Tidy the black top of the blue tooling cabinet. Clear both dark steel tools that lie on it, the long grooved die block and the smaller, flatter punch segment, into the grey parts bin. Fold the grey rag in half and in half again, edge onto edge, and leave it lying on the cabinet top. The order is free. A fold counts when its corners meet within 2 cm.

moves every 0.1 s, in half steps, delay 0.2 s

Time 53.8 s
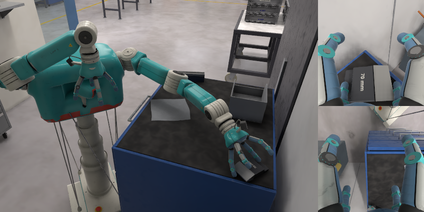C534 R440614440501600500591499542126t500427623i572500623m500572623r428500623e375593437 L574651393548544424446447435126t500564623i564500623m500422620r423500621e515633497

L500500502i495500500m500506501r507500501
L500500502t500499500i495500500m500501500r501500501
L500500502i495500500
Lt500498500i495500500
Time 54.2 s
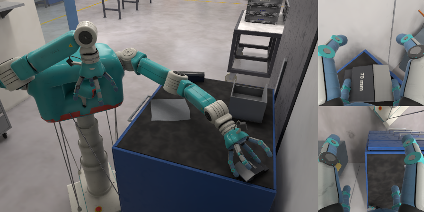C534 R440614440501600500591499542126t500427623i572500623m500572623r428500623e375593437 L574652393548544424446447435118t500562623i559500623m500431623r431500622e515634497

Lt500498500i495500500
Lt500498500i495500500
Lt500498500i495500500
Lt500498500i495500500
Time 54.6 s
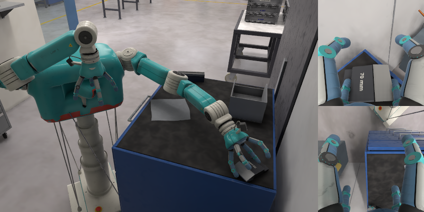C534 R440614440501600500591499542126t500427623i572500623m500572623r428500623e375593437 L574653393548544424446447435116t500560623i553500623m500431623r431500623e515634497

Li495500500
Lt500498500i495500500
Lt500503500i495500500
Li495500500
